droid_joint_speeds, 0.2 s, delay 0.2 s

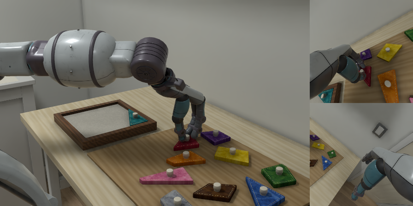R joints 105 79 -31 124 -101 100 -134, 594 -428 289, 0 0 -100, 99 -17 0, 119, tips 21 -13 152, 30 130 154, 6 130 155. L joints 124 35 -87 101 57 -72 61, 833 26 42, 0 0 -100, -98 17 0, 15, tips 22 -39 153, 34 -74 155, 9 -76 154. Torso joints 279. Base. Camera 60 -452 476, 74 57 -36, 60 -80 -1

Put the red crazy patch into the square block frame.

[0.00, 0.00, 0.00, 0.00, 0.00, 0.00, 0.00, 0.00, 0.000, 0.000, 0.000, 0.000, 0.000, 0.000, 0.000, 0.000, 0.000, 0.00, 0.00, 0.00, 0.00, 0.00, 0.00, 0.00, 0.98, 0.002, -0.008, 0.000, 0.000, 0.013, 0.001, 0.000, 0.007, 0.000, 0.000, 0.000, 0.000, 0.00]
